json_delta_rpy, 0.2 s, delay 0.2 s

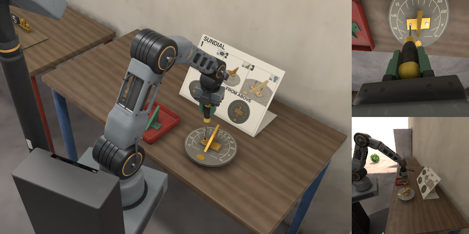R 469 -137 1058, 1 0 -100, -6 -100 0, 29. Base. Camera -570 -413 1982, 69 27 -67, 39 -92 3

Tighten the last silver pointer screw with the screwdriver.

{"arm": {"position": {"x": 1.4, "y": 1.2, "z": -0.1}, "rotation": {"roll": 0.0, "pitch": 0.1, "yaw": -25.3}, "grip": 0.00}}
